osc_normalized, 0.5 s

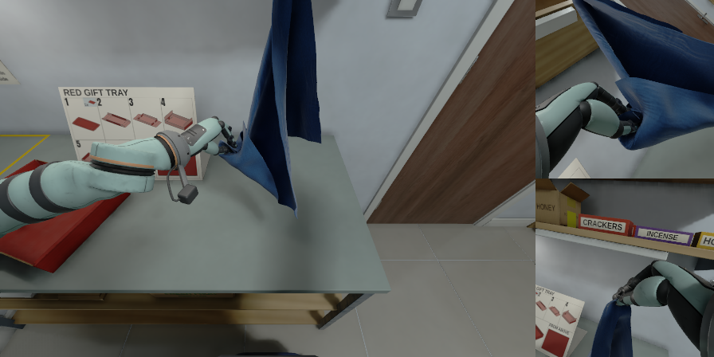R 527 -30 1334, 28 66 -70, 94 -4 33, 0, tips 10 40 104, 18 40 105, 2 41 107. L 528 81 1044, 52 -37 -77, -62 45 -64, 0, tips 13 -30 105, 19 -41 105, 4 -42 106. Base. Head 0 36. Camera 178 1 1314, 68 0 -73, 0 -100 0

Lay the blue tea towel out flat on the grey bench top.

[0.002, 0.007, 0.013, 0.000, 0.000, 0.000, 1.00, 0.000, 0.000, 0.000, 0.000, 0.000, 0.000, 0.000, 0.000, 0.000, 0.000, -0.006, -0.001, -0.001, 0.000, -0.008, 1.00, 0.000, 0.000, 0.000, 0.000, 0.000, 0.000, 0.000, 0.000, 0.000, 0.000, 0.000, 0.000, 0.000, 0.000]
